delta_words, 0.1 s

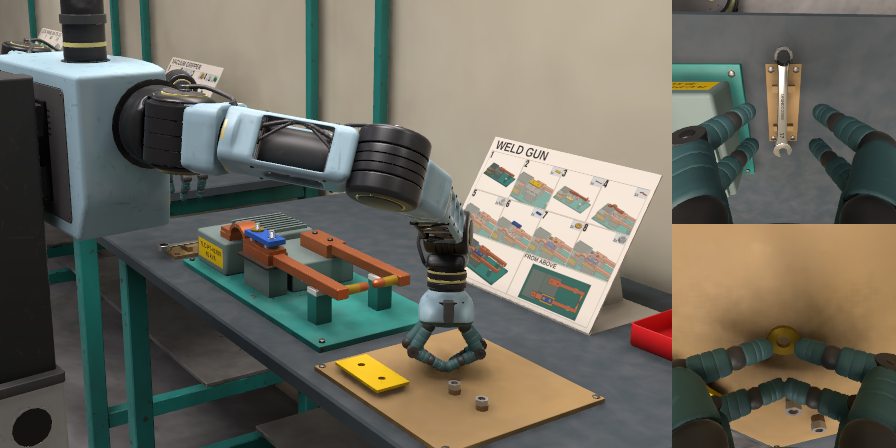R 170 615 1321, -1 98 -17, 100 0 -4, 15, tips 19 -16 110, 19 15 109, -19 6 107, -19 -6 107. L -318 481 1945, 1 100 4, -54 -3 84, 49, tips 19 33 131, 19 -32 131, -19 -32 131, -19 33 131. Base. Camera 611, 0 27 96, 100 -1 0

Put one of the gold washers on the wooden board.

R right 0 close 2t500499500i500501500m500502500r500499500 L right 0 open 1t500500500i500500500m500500500r500500500
